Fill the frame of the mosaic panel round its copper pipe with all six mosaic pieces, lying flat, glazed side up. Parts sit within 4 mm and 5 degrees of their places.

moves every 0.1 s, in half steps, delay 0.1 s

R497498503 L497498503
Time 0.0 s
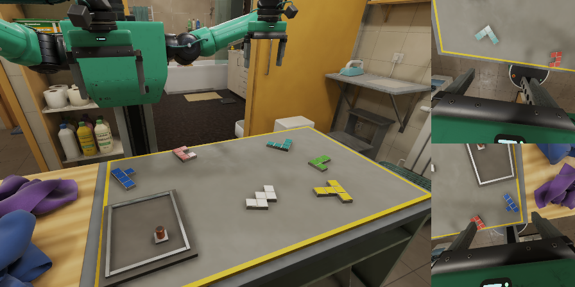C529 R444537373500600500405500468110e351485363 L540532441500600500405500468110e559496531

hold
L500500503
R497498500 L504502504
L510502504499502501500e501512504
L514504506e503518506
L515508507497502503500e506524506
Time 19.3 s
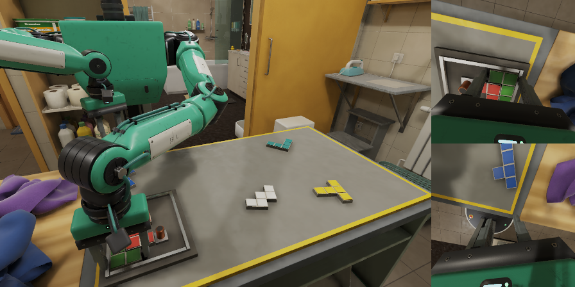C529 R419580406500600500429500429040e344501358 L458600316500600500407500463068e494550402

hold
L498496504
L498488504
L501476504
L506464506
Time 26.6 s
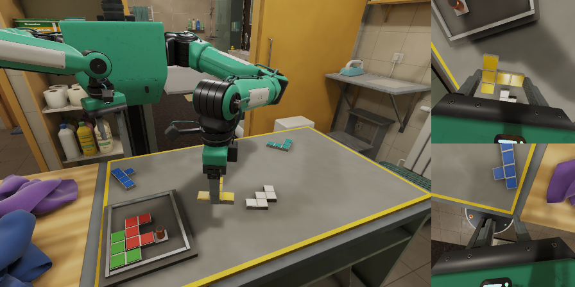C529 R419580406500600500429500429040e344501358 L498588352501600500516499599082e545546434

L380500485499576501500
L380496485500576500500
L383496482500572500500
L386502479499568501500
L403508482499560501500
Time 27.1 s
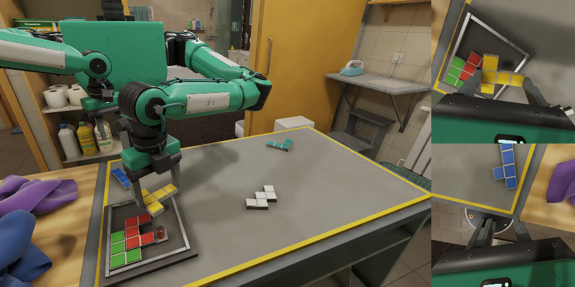C529 R419580406500600500429500429040e344501358 L465588347501600500576499564082e528546417

L427510490500546500500
L455508496500530500500
L477504497499516501500
L493500498499506501500
L499498501
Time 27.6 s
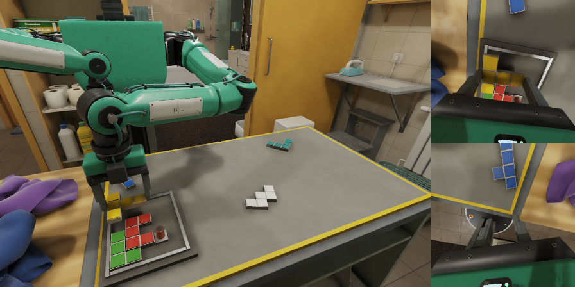C529 R419580406500600500429500429040e344500358 L450591344500600500593500537082e516546409

hold
hold
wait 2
L503498503
L504498504
L503498503
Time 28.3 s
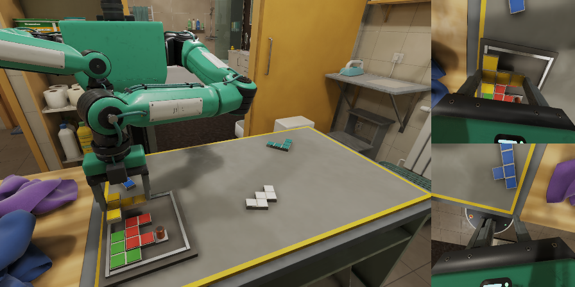C529 R419580406500600500429500429040e344501358 L451591344500600500593500537082e516546409

hold
hold
L500502503
L501506501
L501510501
L501514501
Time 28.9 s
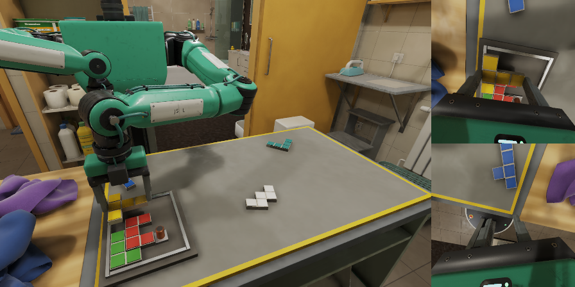C529 R419580406500600500429500429040e344501358 L451592344500600500593500537082e516547410

L501514501
L501512501
hold
hold
L500496503
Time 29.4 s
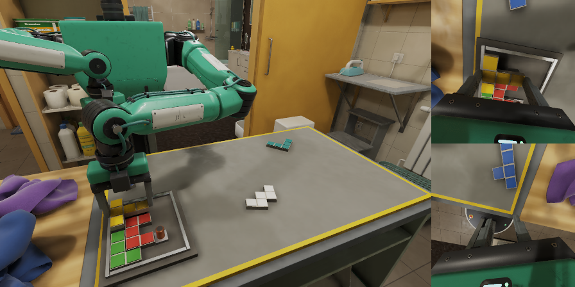C529 R419580406500600500429500429040e344501358 L451595344500600500593500537082e516548410

hold
L500498503
L498500504
L500502506
L500504503
L500508503
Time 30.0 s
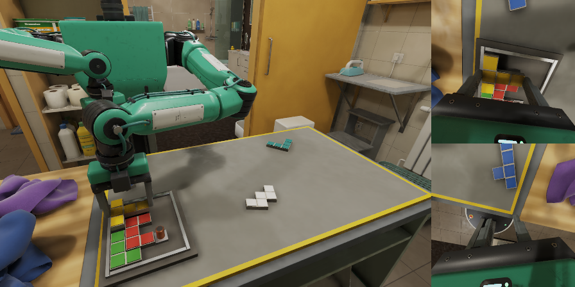C529 R419580406500600500429500429040e344501358 L451596344500600500593500537082e516549410

L500512503
L501512501
L500510500
L499508501
L499504501
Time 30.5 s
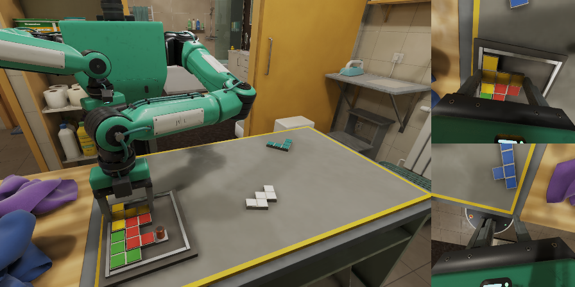C529 R419580406500600500429500429040e344501358 L451599344500600500593500537082e516550411

hold
hold
L500498503500502500514
hold
hold
hold
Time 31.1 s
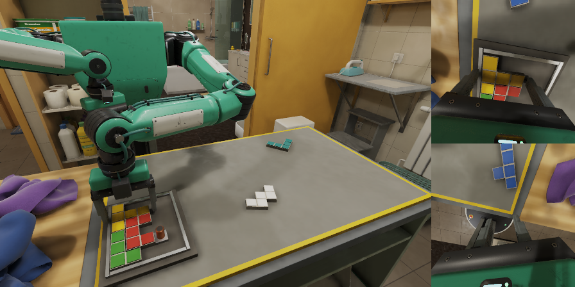C529 R419580406500600500429500429040e344501358 L451600344500600500593500536096e516550411

L500494503
L500488503e500490497
L500478503e502484496
L504470504500498500500
L512464513
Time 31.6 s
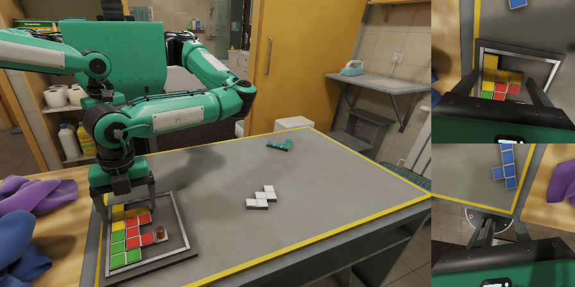C529 R419580406500600500429500429040e344501358 L451596344500600500593500536096e516548410

L523464525500496500500
R503500500500500500528 L546474539500490500500
R506502497 L572486553501488501500
R514508486 L589496564501486501500
R525516471 L596498574500484500500
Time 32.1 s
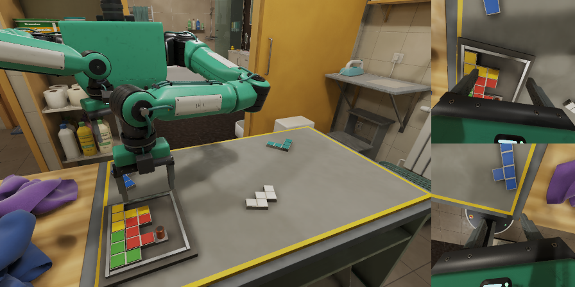C529 R420581405500600500429500429068e344501358 L464590353500600500590500543096e527547417

R534526457 L599498580500482500500
R538536444 L599498580501482499500
R538540441500500500500 L600500579501484499500e574492595
R531542448 L597502581501484501500e571488603
R523536464 L599502586501484501500
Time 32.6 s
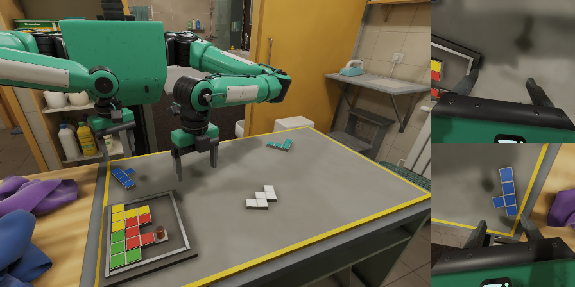C529 R429590391500600501429500429068e347508356 L491590374500600500582500557096e550547441

R515524481 L603500584501482499500
R504512493 L604496580501482499500
L604496580501484499500
L603496579500484500500
L603496582500482500500
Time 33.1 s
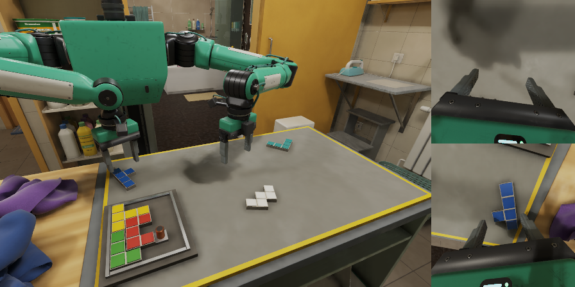C529 R432595387500600500429500429068e349512356 L523591399500600500571500571096e567541481

L601496580501482499500
L599498574501484499500
L596502569500484500500
L595504570500482500500
L592504570501482499500
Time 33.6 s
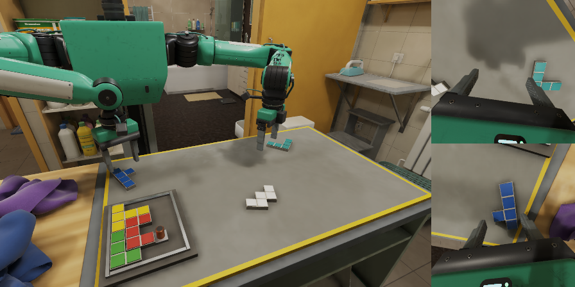C529 R432595387500600500429500429068e349512356 L548591417500600500559500580096e569533505

L586504573501484499500
L575508564500488500500
L558510549500490500500
L539512532
R499500499 L521508519501496499500
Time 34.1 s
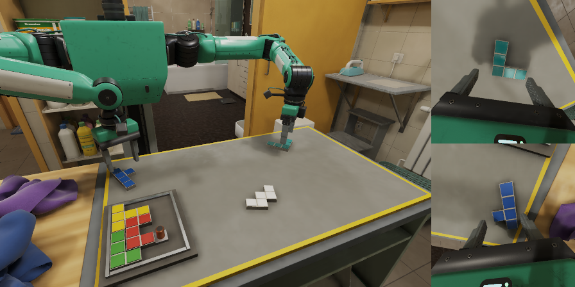C529 R432595387500600500429500429068e349512356 L569594434499600500549500587096e565523525

L508504509
hold
hold
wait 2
L496498501
R494498500 L494498500
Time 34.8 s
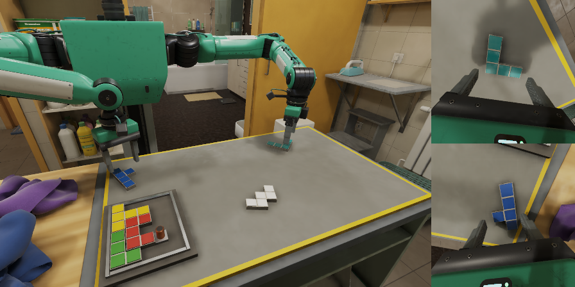C529 R432595387500600500429500429068e349512356 L571595435500600501548499588096e565523526

L494498500
hold
hold
hold
L498504504
L498512507
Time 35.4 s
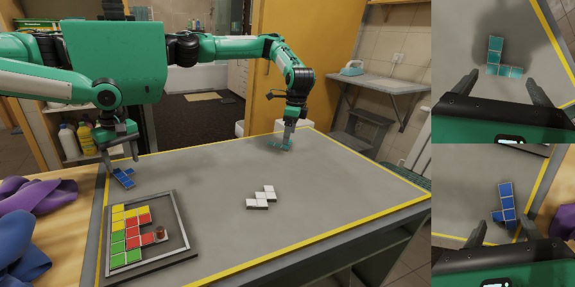C529 R432595387500600500429500429068e349512356 L570595434500600501548499588096e565523526

L497520508
L497522506
L499518501
L499514499
L499512499
